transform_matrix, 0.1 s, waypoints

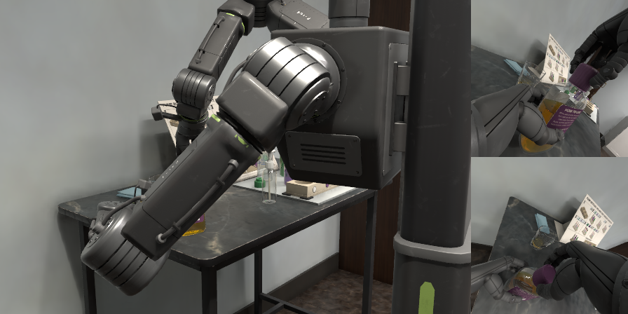R 431 -66 155, -4 2 -100, 69 -73 -4, 31, tips 12 17 105, 20 59 105, 6 60 105, -8 34 56, -18 33 50. L 428 -63 61, -60 -77 -22, -78 62 -3, 39, tips 12 -13 105, 18 -65 105, 3 -63 106, -11 -63 102, -22 -60 92. Base. Camera -190 805 397, 48 -85 -20, -87 -49 -1
right matrix: 0.727 0.686 -0.038 0.431 0.686 -0.727 0.018 -0.066 -0.015 -0.039 -0.999 0.155; gripper: 0.031; thumb: 0.012 0.017 0.105; index: 0.020 0.059 0.105; middle: 0.006 0.060 0.105; ring: -0.008 0.034 0.056; little: -0.018 0.033 0.050
left matrix: -0.164 -0.782 -0.601 0.428 -0.157 0.622 -0.767 -0.063 0.974 -0.032 -0.225 0.061; gripper: 0.039; thumb: 0.012 -0.013 0.105; index: 0.018 -0.065 0.105; middle: 0.003 -0.063 0.106; ring: -0.011 -0.063 0.102; little: -0.022 -0.060 0.092
base: 0.000 0.000 0.000

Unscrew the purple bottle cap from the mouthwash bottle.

right matrix: 0.651 0.758 -0.037 0.430 0.759 -0.651 0.016 -0.066 -0.012 -0.039 -0.999 0.155; gripper: 0.010; thumb: 0.017 0.060 0.083; index: 0.018 0.038 0.097; middle: 0.005 0.041 0.096; ring: -0.008 0.033 0.054; little: -0.018 0.033 0.048
left matrix: -0.169 -0.781 -0.601 0.428 -0.161 0.623 -0.765 -0.063 0.972 -0.033 -0.231 0.061; gripper: 0.022; thumb: 0.019 -0.067 0.074; index: 0.017 -0.036 0.096; middle: 0.004 -0.042 0.097; ring: -0.011 -0.056 0.100; little: -0.022 -0.059 0.092
base: 0.000 0.000 0.001
